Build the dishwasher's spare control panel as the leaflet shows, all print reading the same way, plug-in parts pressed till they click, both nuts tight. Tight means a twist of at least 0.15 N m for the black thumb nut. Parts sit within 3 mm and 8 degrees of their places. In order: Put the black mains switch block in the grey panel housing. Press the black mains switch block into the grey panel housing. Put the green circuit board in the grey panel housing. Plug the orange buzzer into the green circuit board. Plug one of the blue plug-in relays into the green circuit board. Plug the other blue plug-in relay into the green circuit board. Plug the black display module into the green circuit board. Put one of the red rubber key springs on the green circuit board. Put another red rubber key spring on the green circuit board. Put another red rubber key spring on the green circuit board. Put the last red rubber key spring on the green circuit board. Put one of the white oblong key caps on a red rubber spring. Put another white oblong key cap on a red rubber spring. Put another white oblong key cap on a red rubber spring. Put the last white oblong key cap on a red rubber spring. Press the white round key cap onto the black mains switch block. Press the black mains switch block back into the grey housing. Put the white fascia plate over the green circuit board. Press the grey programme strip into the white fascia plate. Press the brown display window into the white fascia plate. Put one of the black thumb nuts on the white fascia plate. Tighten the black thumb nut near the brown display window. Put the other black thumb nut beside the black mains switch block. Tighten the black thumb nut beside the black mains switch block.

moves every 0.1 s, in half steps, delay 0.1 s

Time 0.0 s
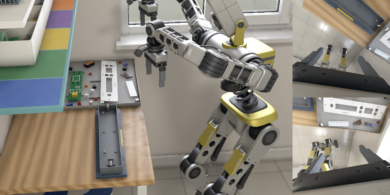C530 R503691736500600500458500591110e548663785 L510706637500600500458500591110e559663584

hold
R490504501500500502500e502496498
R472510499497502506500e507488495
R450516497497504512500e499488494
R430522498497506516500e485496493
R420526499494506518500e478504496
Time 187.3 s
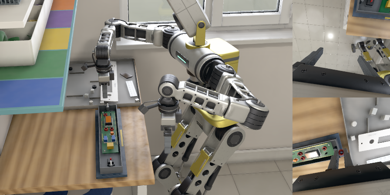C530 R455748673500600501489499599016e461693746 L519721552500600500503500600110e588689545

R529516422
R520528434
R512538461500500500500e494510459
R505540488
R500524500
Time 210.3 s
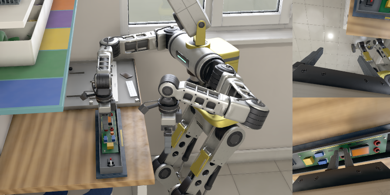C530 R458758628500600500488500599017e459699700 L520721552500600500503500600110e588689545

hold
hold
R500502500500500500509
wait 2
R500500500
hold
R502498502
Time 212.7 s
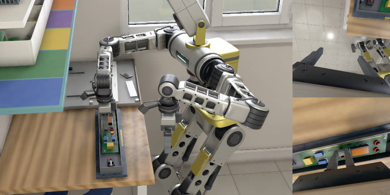C530 R458758629500600500488500599033e459699701 L519721552500600500503500600110e588689545

hold
hold
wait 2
R500482500e500484500
R498464502500498500500e498474502
R490452521500488500500
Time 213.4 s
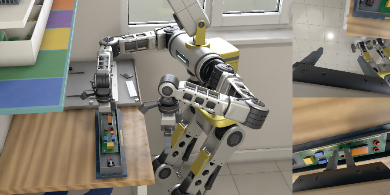C530 R458756629500600500488500599023e459698701 L519721552501600500503500600110e588688545

R482452545502478500500
R476464560500472500500
R474488570500468500500
R469500574500468500500
R469502574502468500500
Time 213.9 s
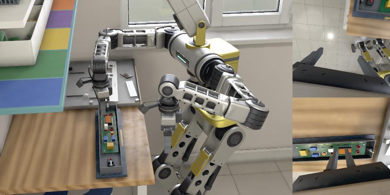C530 R453746641500600500468500595023e457693713 L519721552500600500503500600110e587689545

R471502574502468500500e500498566
R471504574500470500500e504496569
R469506574500470500500
R467506573500468498500
R465504573502468498500
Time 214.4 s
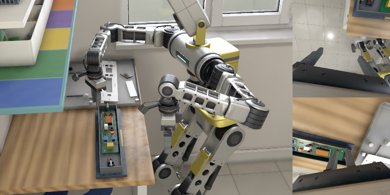C530 R445747661500600500442500581023e457693732 L520722552501600500503500600110e588689545

R467502573502468500500
R469502574500468500500
R469504576500468500500
R471504576500468500500
R473504574500468500500e523498552
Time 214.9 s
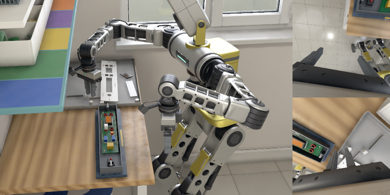C530 R436748681500600500420500560023e462695749 L519721552500600500503500600110e588689545

R471506574502470500500e524496546
R469512574502470500500e522500542
R472524570500470500500
R476534562500474500500
R488540539500484500500
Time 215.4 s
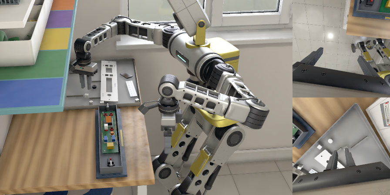C530 R429751701501600500406501535023e469695761 L520722552500600500503500600110e588689545

R499540514
R502524502
hold
R500500498
hold
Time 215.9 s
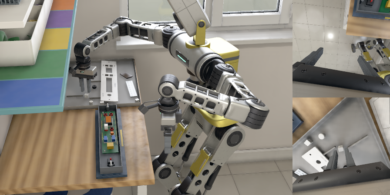C530 R427759706501600500404501528023e470698764 L519721552500600500503500600110e588689545

hold
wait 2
R500504500500498500500
R500510500
R502518500500498502500
R502520500
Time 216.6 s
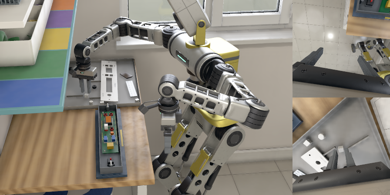C530 R427760706500600500404500527023e470698764 L519721552500600500503500600110e588689545

R502518500
R500512500
R500508500500498500500
hold
hold
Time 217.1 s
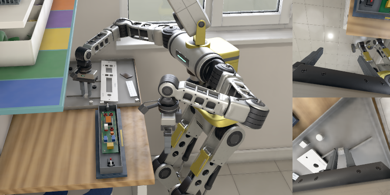C530 R428764706500600500403500526023e471699764 L519721552500600500503500600110e588689545

R500498500500500500477
hold
R500500500
hold
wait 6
R500482500
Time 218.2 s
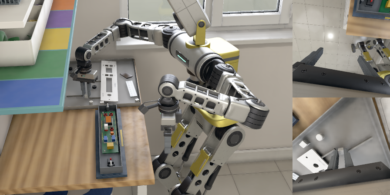C530 R428764706500600500403500526017e471700764 L519721552500600500503500600110e588689545

R500464496500502500500
R506446482500508500500
R513436469500514498500
R520438458500520498500e484474478 Le500502500
R525448448500524500500
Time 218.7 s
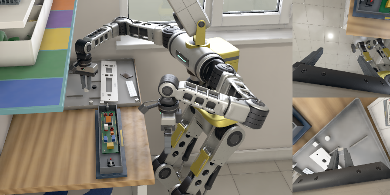C530 R430751702500600500406500533017e470697763 L519721552500600500503500600110e588689545

R530470440500528500500
R532488437500530500500
R530498434500532500500
R528500432500532500500
R532502433500532500500
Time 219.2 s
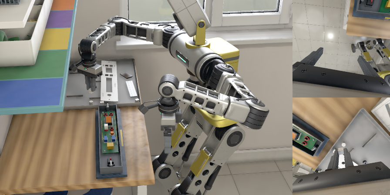C530 R437746685500600500418500558017e464694753 L519721552500600500503500600110e588689545

R534502433500532500500e481494448
R536500433498532500500e483494448
R536498431498532500500e485496446
R537500429500532498500e486498438
R535500429500532498500e488498435 Le502496500
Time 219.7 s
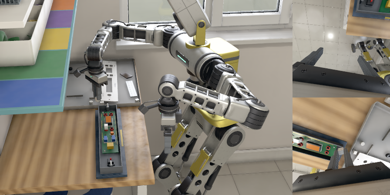C530 R447746666500600500439500580017e459693739 L520722552500600500503500600110e588689545

R532500431500532500500
R532500433498534502500
R534498433498532500500
R534496433500532500500
R535500429500532500500
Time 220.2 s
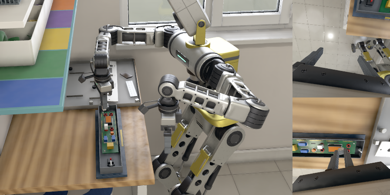C530 R456746647500600500466500594017e456693721 L519721552501600500503500600110e588689545

R531506424500528500500e509496426
R529516428500522500500
R526524438498516502500
R513534463498510502500
R501536488
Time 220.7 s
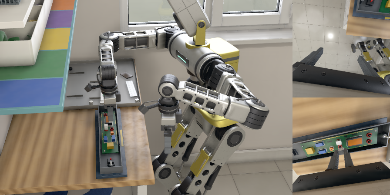C530 R464750629500600500487500599017e459693702 L519721552500600500503500600110e588689545

R498524500
hold
hold
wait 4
R502504502
R502508504
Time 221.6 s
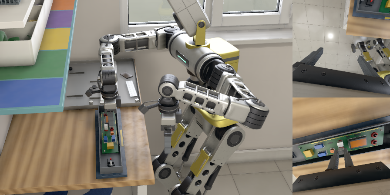C530 R464754629500600500488500599017e459696701 L519721552500600500503500600110e588689545

R502506504500500498500
hold
hold
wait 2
R502500500
hold
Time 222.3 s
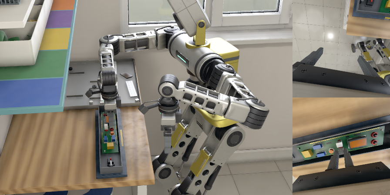C530 R464755629501600500488500599017e459697701 L519721552500600500503500600110e588689545

R502502500
hold
R500504500
hold
R500504500
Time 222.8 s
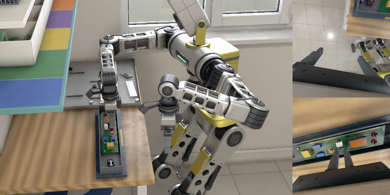C530 R464755629501600500488500599017e459697701 L519721552500600500503500600110e588689545

R500504502
R498506502
R498506500
hold
R500502500
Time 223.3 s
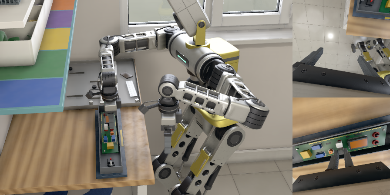C530 R464756629501600500488500599017e459698701 L519721552500600500503500600110e588689545

hold
hold
hold
R500502500
R500504500
R500508502
R502512502
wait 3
R502508502
R502504500
hold
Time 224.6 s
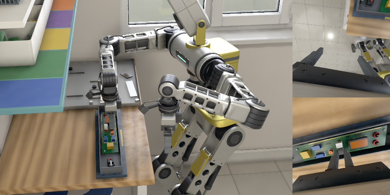C530 R464757629500600500488500599017e459698701 L520721552500600500503500600110e588689545

hold
R502504502500500500514
R502504502500500500506
hold
hold
R500498498
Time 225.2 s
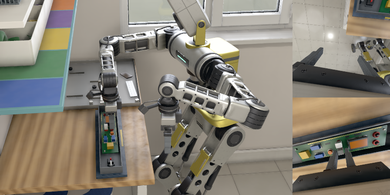C530 R464757630500600500488500599023e459698702 L519721552500600500503500600110e588689545

hold
hold
hold
R500492500
R502484500
R502476500
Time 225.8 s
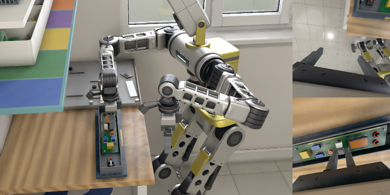C530 R464756629500600500488500599023e459698701 L519721552500600500503500600110e588689545

R500474500
R500482500
hold
hold
hold
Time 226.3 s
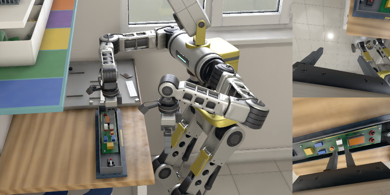C530 R465752629500600500488500599023e459696701 L519721552500600500503500600110e588689545

R500498500e498490500 L500496500
R500486500e500480500 L500486500e500484500
R500472500e500470500 L500472500e500472500
R500460500e500460500 L500460500e500460500
R500450500e500452500 L500448500e500452500
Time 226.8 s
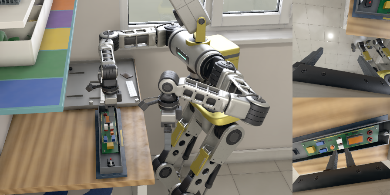C530 R465747630500600500488500599023e459692701 L519717552500600500503500600110e588686545

R500440500e500448500 L500442500e498450500
R500448500e500452500 L500450500e498454500
R500456500e500456500 L500456500e500456500
R500458500e500456500 L500456500e500456500
R500458500e500456500 L500456500e500456500
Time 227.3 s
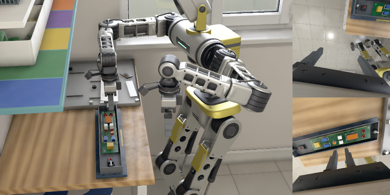C530 R465733630500600500488500599023e459678701 L519703552500600500503500600110e587673545

R500458500e500456500 L500458500e500456500
R500458500e500456500 L500458500e500456500
R500462500e500460500 L500464500e502456500
R500476500e500470500 L500476500e504466500
R500490500 L500490500
